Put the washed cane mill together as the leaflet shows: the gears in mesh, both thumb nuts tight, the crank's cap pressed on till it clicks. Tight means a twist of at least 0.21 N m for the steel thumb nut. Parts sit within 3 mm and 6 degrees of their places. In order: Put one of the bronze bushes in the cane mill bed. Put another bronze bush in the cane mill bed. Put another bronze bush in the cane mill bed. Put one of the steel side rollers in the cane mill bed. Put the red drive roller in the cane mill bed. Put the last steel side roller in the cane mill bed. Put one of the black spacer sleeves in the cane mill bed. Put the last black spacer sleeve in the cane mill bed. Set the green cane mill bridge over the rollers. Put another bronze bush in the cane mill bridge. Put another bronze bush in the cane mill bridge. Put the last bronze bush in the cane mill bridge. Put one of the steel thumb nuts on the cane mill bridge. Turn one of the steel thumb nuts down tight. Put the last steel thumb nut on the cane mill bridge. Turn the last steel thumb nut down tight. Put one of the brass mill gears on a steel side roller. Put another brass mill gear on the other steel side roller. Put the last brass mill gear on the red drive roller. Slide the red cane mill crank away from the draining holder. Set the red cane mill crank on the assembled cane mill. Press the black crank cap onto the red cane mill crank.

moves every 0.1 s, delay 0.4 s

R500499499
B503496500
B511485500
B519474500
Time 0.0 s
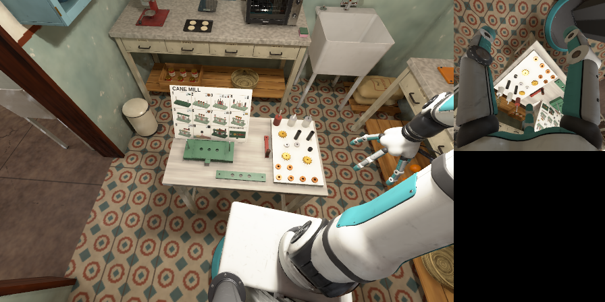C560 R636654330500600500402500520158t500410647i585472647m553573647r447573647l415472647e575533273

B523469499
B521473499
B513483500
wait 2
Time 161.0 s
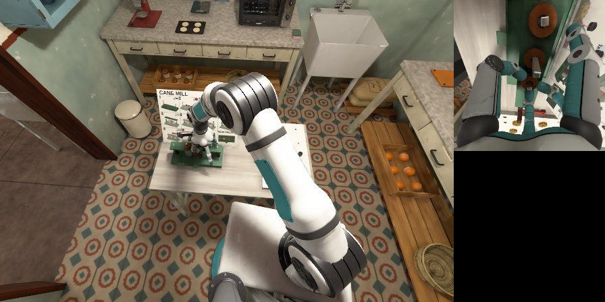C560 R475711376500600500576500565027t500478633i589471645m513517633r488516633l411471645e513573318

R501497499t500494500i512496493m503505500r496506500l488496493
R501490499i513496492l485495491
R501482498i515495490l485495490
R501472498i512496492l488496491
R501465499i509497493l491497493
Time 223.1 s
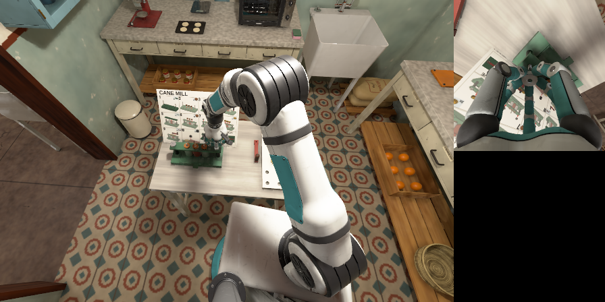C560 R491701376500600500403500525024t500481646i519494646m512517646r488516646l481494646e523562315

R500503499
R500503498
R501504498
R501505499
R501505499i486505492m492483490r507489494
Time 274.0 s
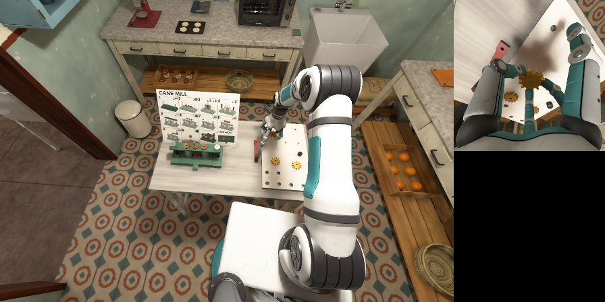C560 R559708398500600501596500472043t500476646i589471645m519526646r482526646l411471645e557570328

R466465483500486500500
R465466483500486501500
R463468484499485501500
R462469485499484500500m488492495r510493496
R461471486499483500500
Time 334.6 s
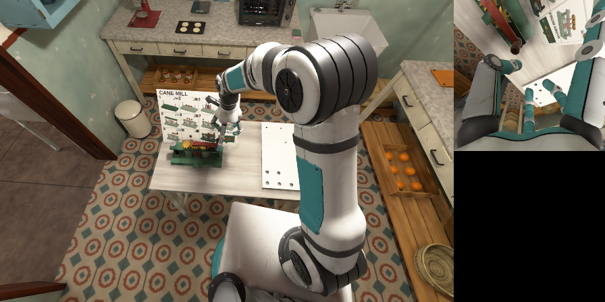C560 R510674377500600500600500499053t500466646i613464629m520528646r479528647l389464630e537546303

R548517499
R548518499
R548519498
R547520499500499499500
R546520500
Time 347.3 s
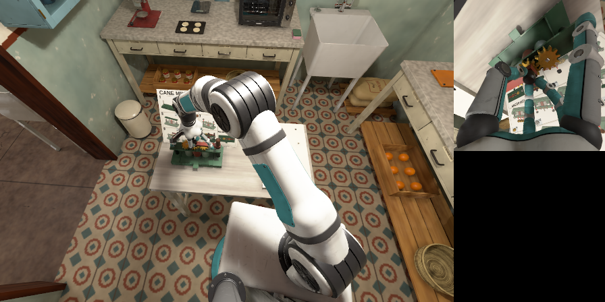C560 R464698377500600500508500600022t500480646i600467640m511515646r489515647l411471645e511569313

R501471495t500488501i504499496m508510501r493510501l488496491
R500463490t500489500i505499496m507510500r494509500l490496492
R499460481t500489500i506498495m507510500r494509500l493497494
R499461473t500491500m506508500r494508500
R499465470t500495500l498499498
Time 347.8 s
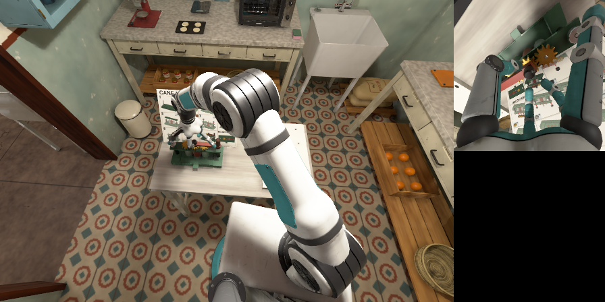C560 R464688376500600500508500600058t500462647i607465635m521529647r478529646l393466635e513565311

R499470471l499500499
R499478478i501500499
R499485486
R500492493l498500498
R501497497
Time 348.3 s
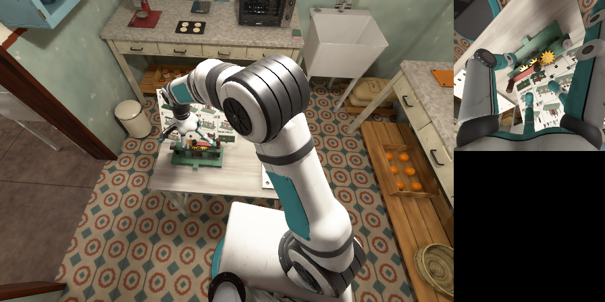C560 R463670363500600501508499600079t500452647i612463630m528538647r472538646l388463630e518550298

Rl497499497
hold
hold
hold
hold
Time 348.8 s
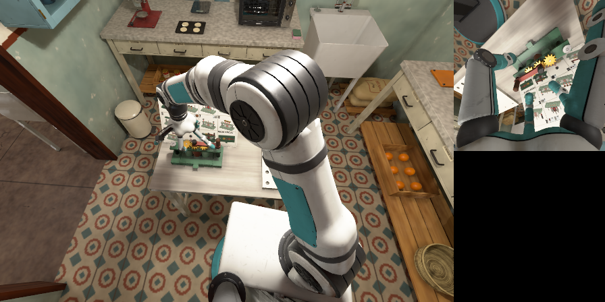C560 R462666359500600500508500600080t500452647i613463629m528538647r472538646l389464631e519548295

hold
hold
hold
hold
hold
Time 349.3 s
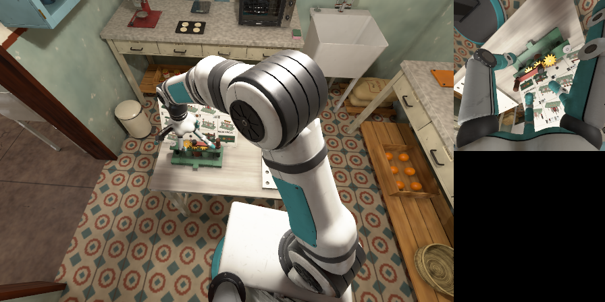C560 R462666359500600500508500600080t500452647i613463629m528538647r472538646l388464630e519548295

done
